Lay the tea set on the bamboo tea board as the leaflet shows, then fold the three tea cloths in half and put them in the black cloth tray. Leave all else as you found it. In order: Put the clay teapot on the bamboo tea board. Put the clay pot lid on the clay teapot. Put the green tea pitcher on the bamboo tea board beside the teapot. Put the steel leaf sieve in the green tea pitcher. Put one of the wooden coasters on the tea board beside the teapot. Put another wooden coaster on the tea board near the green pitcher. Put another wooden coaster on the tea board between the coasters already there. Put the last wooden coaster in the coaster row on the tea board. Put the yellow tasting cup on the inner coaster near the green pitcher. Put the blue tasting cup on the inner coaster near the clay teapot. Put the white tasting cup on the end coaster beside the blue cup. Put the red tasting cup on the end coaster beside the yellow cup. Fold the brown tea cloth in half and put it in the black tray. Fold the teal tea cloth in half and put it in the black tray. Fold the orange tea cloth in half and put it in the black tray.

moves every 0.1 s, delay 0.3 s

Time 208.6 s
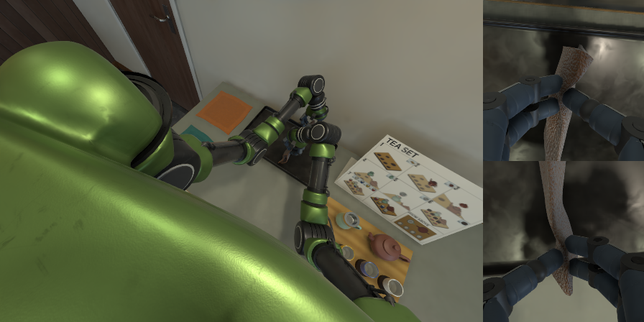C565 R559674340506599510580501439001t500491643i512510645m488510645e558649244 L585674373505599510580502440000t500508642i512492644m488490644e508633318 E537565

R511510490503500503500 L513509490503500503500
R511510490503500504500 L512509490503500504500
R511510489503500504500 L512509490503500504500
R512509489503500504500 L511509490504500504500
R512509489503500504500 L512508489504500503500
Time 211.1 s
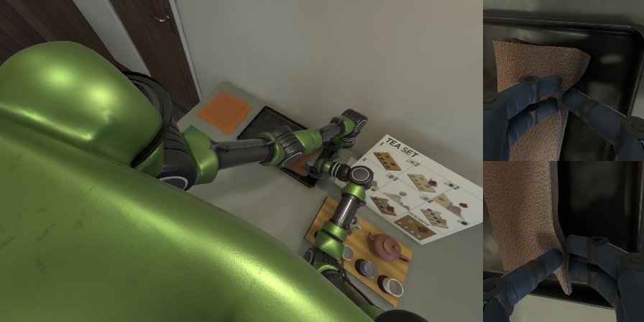C565 R584692321480594529575533443001t500491644i512510645m488509645e562655222 L610692355480594528575533443000t500507642i512491644m488490645e533616310 E537565

hold
R501499498 L500499498
R503499497 L502499497
R504499496 L504499496
R504499496t500513494 L504498495
R503498497t500508496i500493497m500495498 L503498496t500495498i500505498m500506498
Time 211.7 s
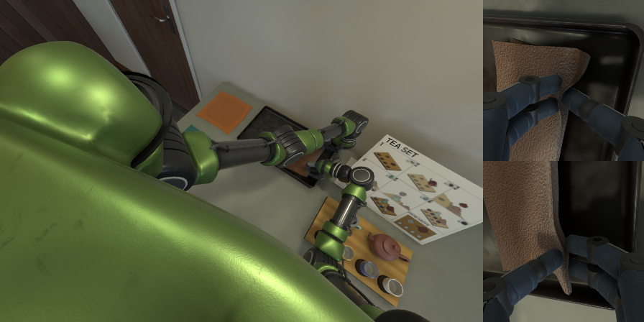C565 R585692320480594529575533443001t500491644i512510646m488509645e562655222 L611692354480594529575534444000t500507642i512491644m488490645e534615309 E537565

Rt500500499i500500499m500501501 Lt500503502i500499501m500500501
Rt500494502i500504501m500505502 L499498499t500508504i500495502m500496502
Rt500493502i500505501m500506502 Lt500509504i500494502m500496502
Rt500493502i500505501m500505501 Lt500508502m500496501
Rt500494501i500505501m500506501 Lt500506500i500495500m500495500
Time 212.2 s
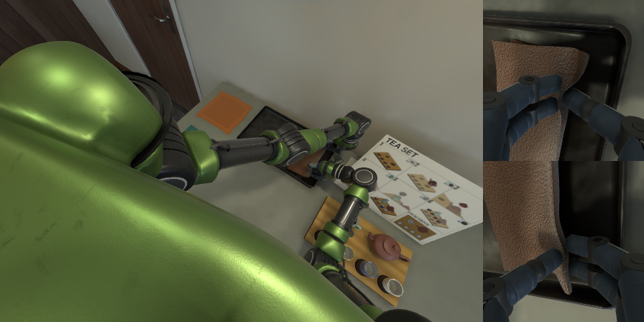C565 R586692319480594529575533443003t500490644i512511646m488510645e562655222 L613692353480593529575534444001t500508643i512490645m488489646e536612309 E537565

R499498500t500493500i500507500m500507500 L498498499t500507500i500493500m500492500
R499496500t500497500i500504500m500504500 L498497499t500503500i500496500m500496500
R499495500t500490500i500510500m500510500 L498495499t500509500i500490500m500490500
R499494500t500497500i500504500m500503500 L497493499t500503500i500496500m500496500
R499494499t500490500i500511500m500510500 L498492499t500511500i500489500m500489500
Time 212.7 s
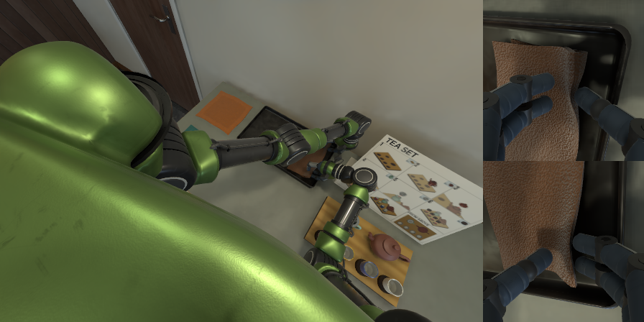C565 R586692319480594529575533443019t500481646i512517647m488517647e562655222 L613692353480594529575534444018t500519645i512484646m488483647e536612309 E537565

R500493498t500491500i500510500m500510500 L500492498t500510500i500490500m500490500
R502492497 L501491497
R503489497 L502489496
R503484497 L502485497
R502480497 L501481497
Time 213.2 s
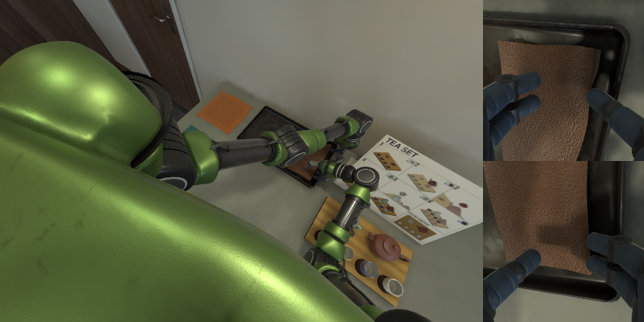C565 R587689319480594529575533443044t500469646i512530647m488530647e562655222 L613689353480594529575534444044t500531646i512470647m488470647e535614309 E537565

R500478498 L500478499
R498478500 L498478499
R497484501 L498484500
L497491500
hold
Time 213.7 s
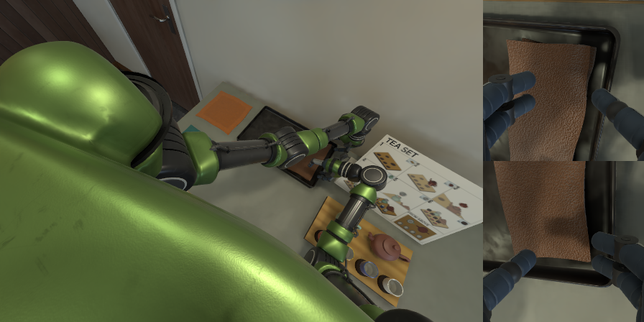C565 R588683318480594529575533443050t500466646i512533647m488533647e563655223 L614683352480594529575534444050t500534646i512467647m488467647e535615308 E537565

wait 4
L498499500
R498500500 L497499500
hold
hold
hold
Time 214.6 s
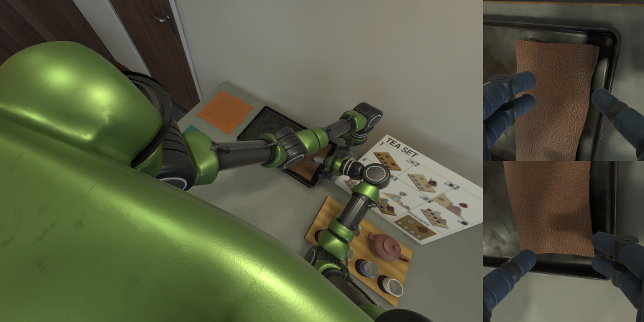C565 R587680318480594529575533443050t500466646i512533647m488533647e564655223 L614680352480594529575534444050t500534646i512467647m488467647e534615308 E537565

R497498501 L496499501
R494498503499500499500 L493499503499500499500
R488498506498500498500 L487498506497500498500
R482499509496499497500 L481498509495500497500
R475499514494499496500 L474498514494500495500
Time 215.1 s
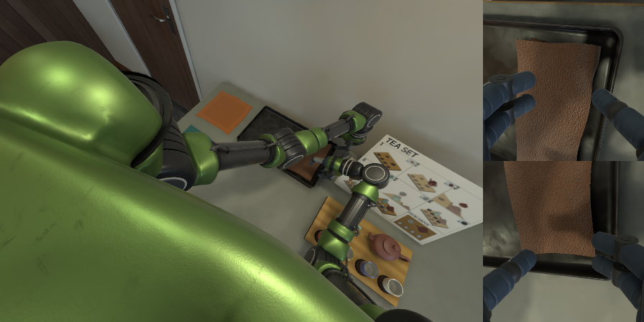C565 R587680319480594529575533443050t500466646i512533647m488533647e563655223 L613680352480594529575534444050t500534646i512467647m488467647e534616308 E537565

R469499518493499495500 L469498518493499494500
R465499520492500494500 L465498520491499494500
R463499521491500493500 L463498521491499494500
R463498521491499493500 L462498522490500493500
R462498521491499493500 L462499522491500493500
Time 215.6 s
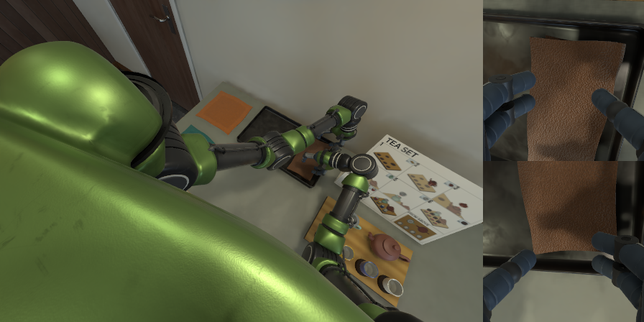C565 R578680324485596522577525442050t500466646i512533647m488533647e563654226 L605679357485596522577525442050t500534646i512467647m488467647e526623310 E537565

R463498520491499493500 L463499522491500493500
R464499518492500494500 L464499520491500494500
R469499515493500495500 L469499517492500495500
R473499513494500496500 L474500513493500496500
R480499509496500497500 L482500509495500497500
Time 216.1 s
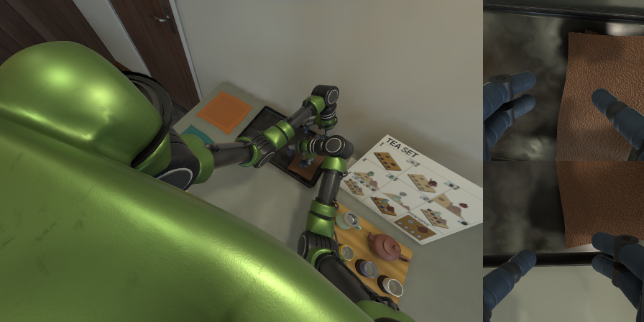C565 R564680332495600508579509440050t500466646i512533647m488533647e560652236 L590679366495600509579509440050t500534646i512467647m488467647e514631315 E537565

R487499506497500498500 L487500505497500498500
R493499503
R497499501
hold
hold
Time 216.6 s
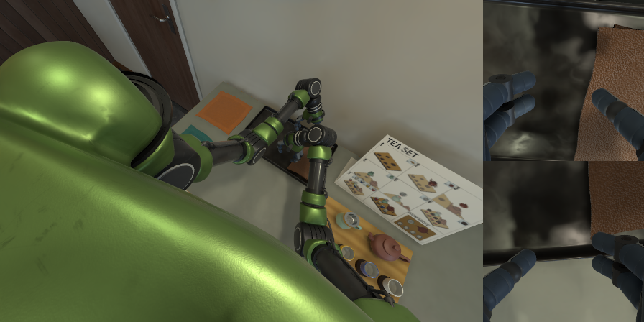C565 R555680336500600501580500439050t500466646i512533647m488533647e558649243 L581679371501600500579500439050t500534646i512467647m488467647e508633319 E537565

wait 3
R501500498 L501499499
hold
hold
R500499499
hold
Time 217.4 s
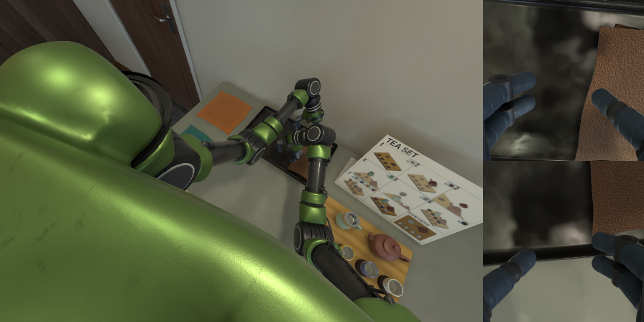C565 R554680337500600501580500439050t500466646i512533647m488533647e557649244 L581679371501600500579500439050t500534646i512467647m488467647e507633319 E537565

hold
B499501500
B496506500
B491512500
L497499499 B486519500
R496499499500500499500 B481525501
B476531501
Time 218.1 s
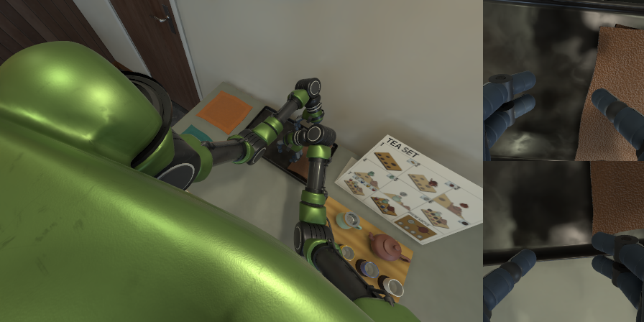C565 R554680337500600501580500439050t500466646i512533647m488533647e557649243 L581679371501600500579500439050t500534646i512467647m488467647e507633319 E537565

R498499500 B472537501
B469542500
B466546500
B463550501
B460553501
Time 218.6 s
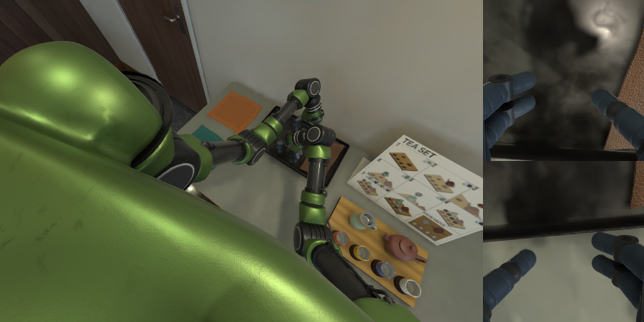C565 R554680336500600501580500439050t500466646i512533647m488533647e557649243 L580679371501600500579500439050t500534646i512467647m488467647e507633319 E537565

B458556501
B457558501
B456559501
B456559501
B456559501
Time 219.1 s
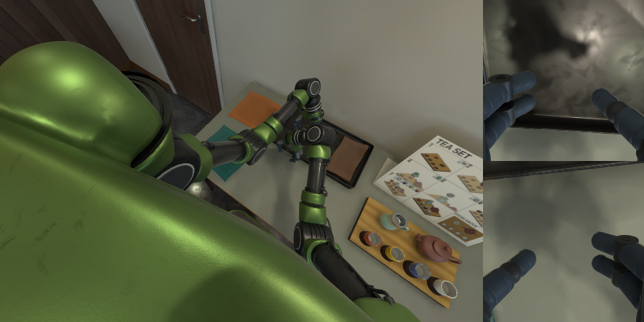C565 R554680336501600501580500439050t500466646i512533647m488533647e557649243 L581679371501600500579500439050t500534646i512467647m488467647e507633319 E537565

B457558501
B458556501
B460553501
B462550500
B465546500
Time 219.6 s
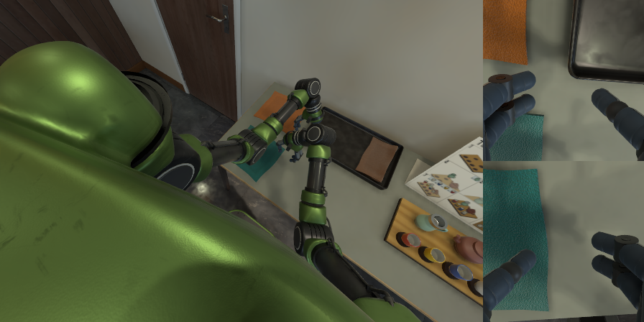C565 R555680337501600501580500439050t500466646i512533647m488533647e558649243 L581679371501600500579499439050t500534646i512467647m488467647e508633319 E537565

B469542501
B473537501
B477532501
B481526500
B485519500
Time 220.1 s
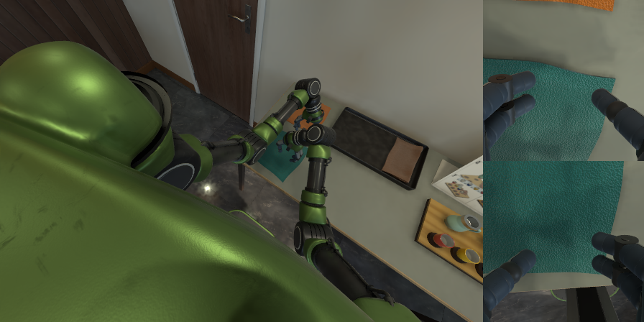C565 R555680337501600501580500439050t500466646i512533647m488533647e556649244 L581679371501600500579499439050t500534646i512467647m488467647e506633319 E537565

B490513500
B495506500
hold
hold
hold
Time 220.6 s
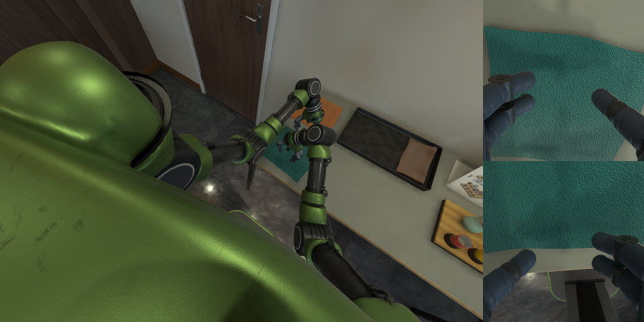C565 R555680337501600501580500439050t500466646i512533647m488533647e558649243 L582679371501600500579499439050t500534646i512467647m488467647e508633319 E537565

hold
hold
hold
hold
hold
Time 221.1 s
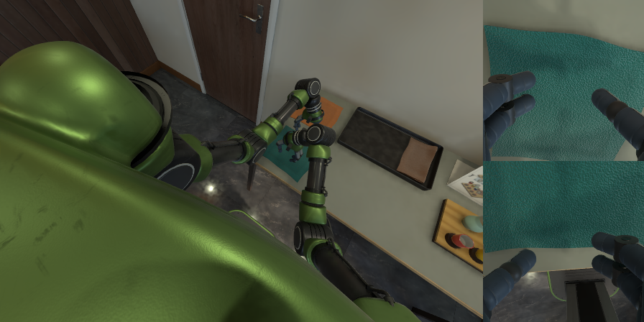C565 R554680337501600501580500439050t500466646i512533647m488533647e557649243 L581679371501600500579500439050t500534646i512467647m488467647e507633319 E537565

R500500499 L500500499
R500502499 L500502499
R499505499 L500504499
R499507499500501500500 L500507498500501500500
R499511499 L501510498
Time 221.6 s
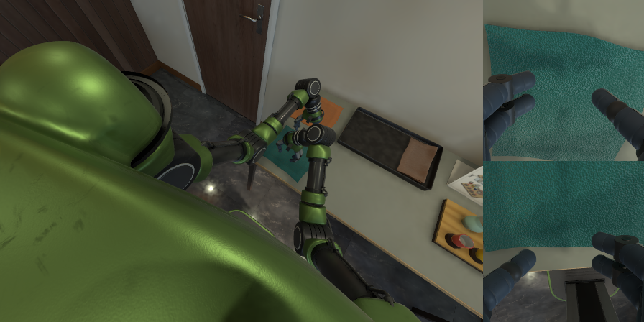C565 R555680337501600501580500439050t500466646i512533647m488533647e557649243 L581679371501600500579500439050t500534646i512467647m488467647e507633319 E537565

R500514499500502499500 L501513497500502501500
R500516499500502499500 L501515497501502501500
R500517499500502499500 L501517497501502500500
R499518499500502499500 L501517497501502500500
R499518499500502499500 L501517497500502500500
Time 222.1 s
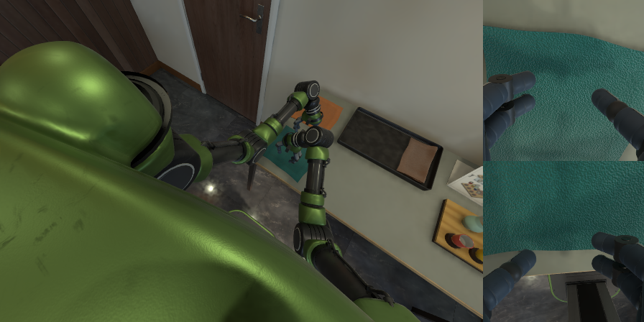C565 R554683337501600500579500439050t500466646i512533647m488533647e557650242 L581683370500600500579500438050t500534646i512467647m488467647e508633319 E537565

R499518499500502500500 L502517497500502501500
R500517499500502500500 L502517498500502500500
R500516499500502500500 L502517497501502500500
R500516500500502499500 L502516497501502500500
R499514500500502499500 L501514497
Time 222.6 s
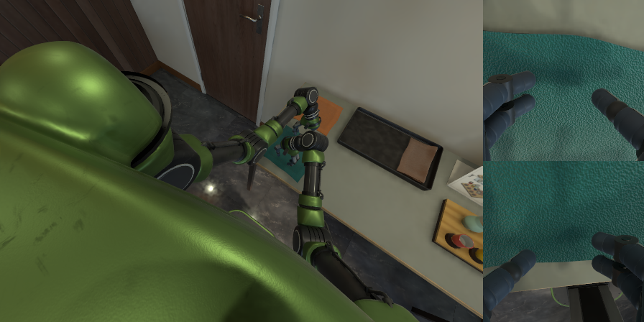C565 R554691337502600500577498436050t500466646i512533647m488533647e557650241 L582690370500600501577501436050t500534646i512467647m488467647e508633319 E537565

R499512500 L501511498
R499508500500501500500 L500507498500501500500
R499506500500501500500 L500504499
L500502499
hold
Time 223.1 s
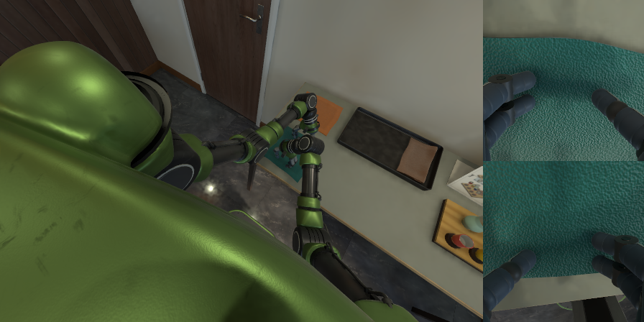C565 R554697337503600499575498434050t500466646i512533647m488533647e556651240 L583697369499600501575501434050t500534646i512467647m488467647e509632319 E537565

hold
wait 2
R500501499t500499499m500499499 L499500499
L499502499
R500502499 L499503499
Rt500499500 L500503499
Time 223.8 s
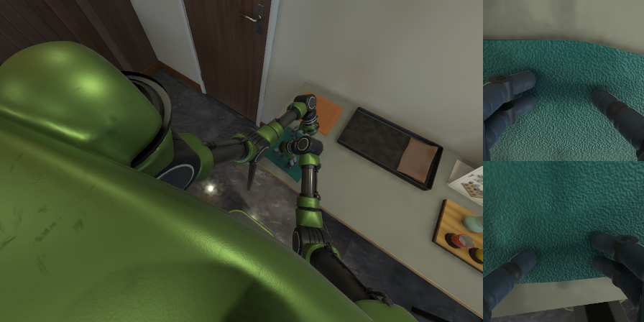C565 R554699337503600499575498433050t500466646i512533647m488534647e556651240 L583698369499600501575501434050t500534646i512467647m488467647e510631319 E537565

R500502499 L500504499
hold
R500502499
Rt500502501i500498500m500497500 L499502499
R500503499t500506499i500495499m500496499 Lt500493499i500505499m500506499
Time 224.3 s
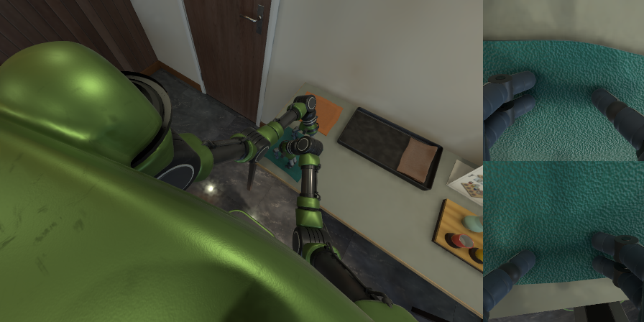C565 R555700337503600499575498433050t500466645i512533647m488533646e557651240 L583699369499600501575501434050t500534645i512467647m488467647e510631320 E537565

Rt500513498i500490498m500490499 Lt500486497i500510498m500511498
Rt500518495i500485497m500486497 L499503499t500481495i500514497m500515497
Rt500516496i500485497m500485498 Lt500483495i500513497m500514497
Rt500512497i500487498m500485498 Lt500488497i500512498m500512498
Rt500505500i500492499m500490499 Lt500497501i500507500m500507500
Rt500500502i500496501m500494500 L500501498t500502503i500503501m500503501
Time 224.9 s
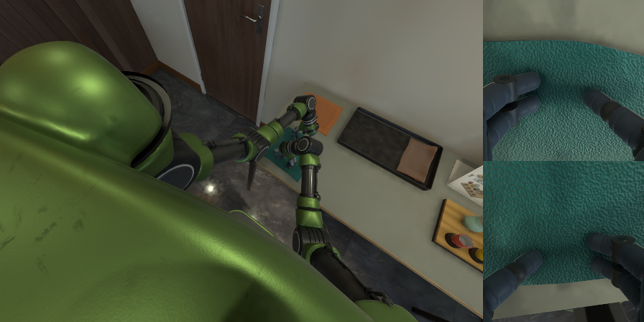C565 R555700337503600499575497433037t500475644i512527645m488530646e556651240 L583700369499600501575501434033t500524643i512473645m488473645e510631320 E537565

R499502500t500497502i500499501 L500502498
Rt500496502i500500501m500498501 Lt500503502i500501501
Rt500496502 L500503499500500500500i500500501m500501501
Rt500496502i500501501m500499501 Lt500503502
Ri500501501
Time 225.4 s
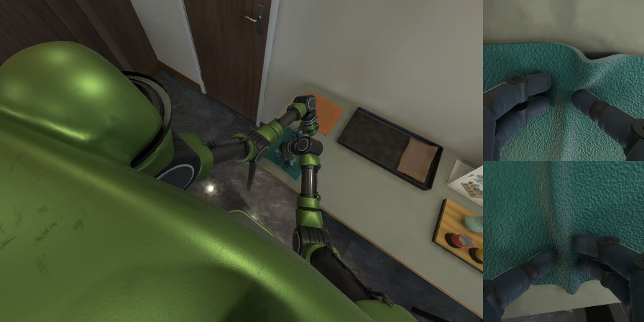C565 R555700337503600499575497433017t500485642i512517645m488521645e557651240 L583700369499600501575501434018t500516643i512481645m488480645e510631320 E537565

Rt500496501i500503501m500500501 Lt500505502i500498501m500499501
Rt500494501i500505501m500502500 Lt500507501i500496501m500496500
Rt500492502i500507501m500504501 L500503498t500509501i500494501m500495500
R499503499i500508502 Lt500509501m500494500
Rt500493501i500508501m500504501 Lt500509502i500493501m500494501
Rt500493501i500508501m500505501 L499502499t500509502i500492502m500494502
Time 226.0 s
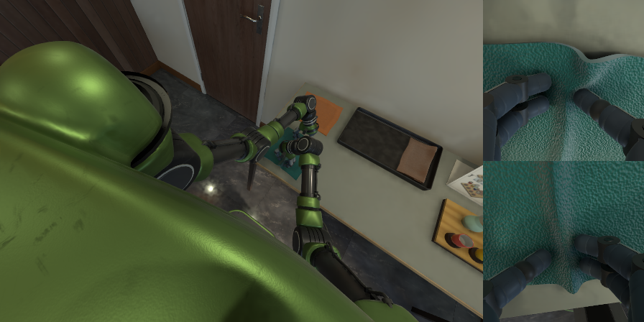C565 R555700338503600499575497433023t500480644i512518645m488522646e557651241 L583700370499600501575502434021t500518644i512481646m488480646e511631320 E537565

Rt500492501i500508501 Lt500509502i500492502m500494502
R500502499t500496501i500504501m500503501 Lt500505501i500496501m500496501
Rt500505499i500497500m500497500 L499503499t500495499i500504499m500503499
R500503499t500512497i500491499m500492499 Lt500488497i500509498m500509498
Rt500517494i500487497m500488497 Lt500483495i500513497m500512497
Rt500515495 Lt500485495i500512497
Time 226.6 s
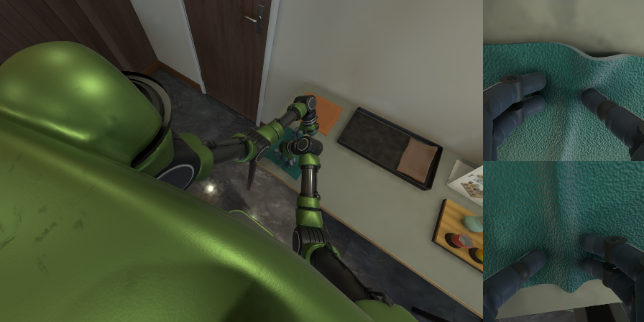C565 R555700338503600499575498433031t500475645i512524646m488523646e557651241 L583699369499600501575501434031t500525645i512476646m488476646e511631320 E537565

R499502499t500510497i500488497m500488497 Lt500489496i500512497m500510497
Lt500495499m500507499
Rt500500502i500496500m500495500 L500502498t500500501i500506499m500503500
R499502499t500497503i500499501m500498501 Lt500504503i500503500m500500501
Rt500496503i500500501m500499501 Lt500505503i500501501m500499501
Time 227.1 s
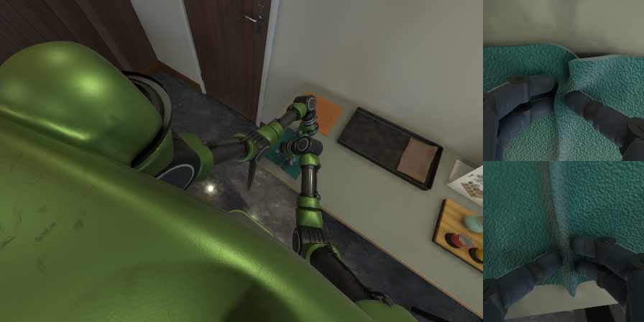C565 R555700337503600499575497433006t500492640i512513644m488516644e556651240 L583700370499600501575502434006t500509640i512484644m488486644e510631320 E537565

R499503499t500496502 L500503498t500505503i500500501m500498501
Rt500496502i500501501m500500501 Lt500505502i500500501m500498501
Rt500496502 Lt500504502m500498501
Rt500495502i500502501m500501501 L499503498t500505502i500500501
Rt500495503i500502502m500501502 Lt500505503i500500502m500499502
R499503499t500500501i500499500m500499500 Lt500500501i500501500m500500501
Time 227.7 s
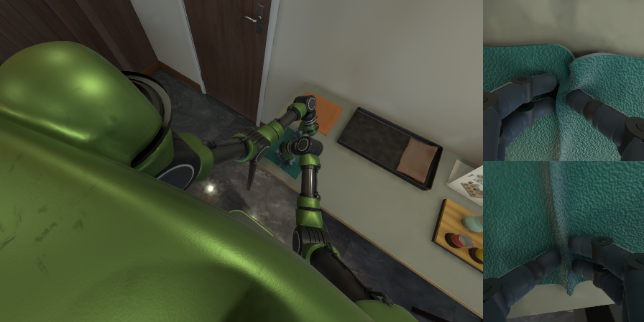C565 R555700338503600499575498433007t500489643i512513645m488514645e557651241 L583700370499600502575502434008t500511643i512485645m488486645e511631320 E537565

Rt500506498i500494499m500494499 Lt500493498i500506498m500505499
R499503499t500510496i500492497m500492497 L500503498t500487494i500511496m500510496
Ri500491497m500491497 Lt500488495
Rt500510495i500490496m500490496
Rt500510495 Lt500492497i500509497m500510497
Rm500490497
L499503498
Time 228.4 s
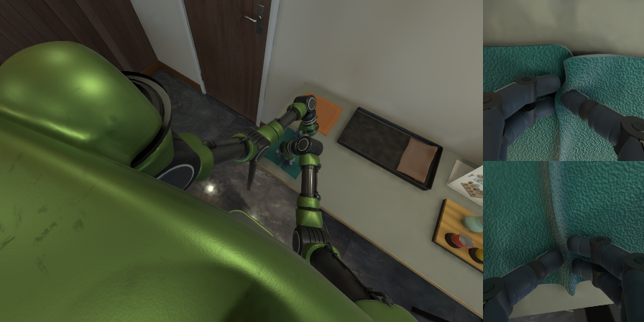C565 R555700337503600499575497433004t500492643i512512645m488513645e557651240 L583700370499600502575502434001t500506642i512489644m488488645e510631320 E537565

Lt500492496m500510497
L499503498t500491496i500508497
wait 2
R499500499i500490497 L499501498
R499498499 L498498499
R499494499 L498494499i500509497
R499489500i500490496 L498488499
R499483500t500511495 L499483499
R499480499 L499480499t500490496
R499479499 L499480499m500509497
